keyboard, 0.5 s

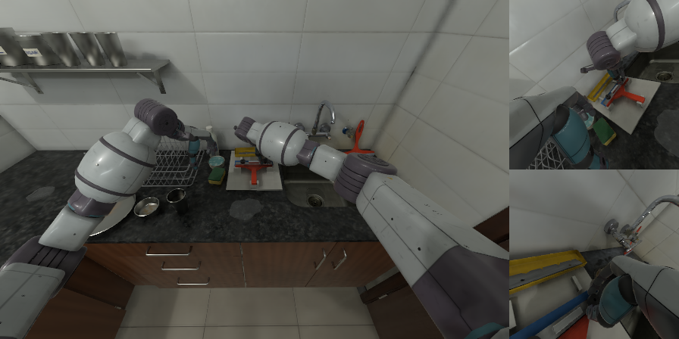R 54 570 707, 0 100 0, 84 0 54, 18, tips 20 40 153, 34 79 154, 9 78 153. L -207 431 546, 0 100 0, -41 0 -91, 86, tips 21 -5 153, 30 -111 155, 6 -112 154. Base. Head 0 42. Camera 645, 0 67 74, 100 0 0

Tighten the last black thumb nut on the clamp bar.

R> d1 w1 q30 z7 thumb -1 -6 1 index 1 5 1 middle 0 5 1
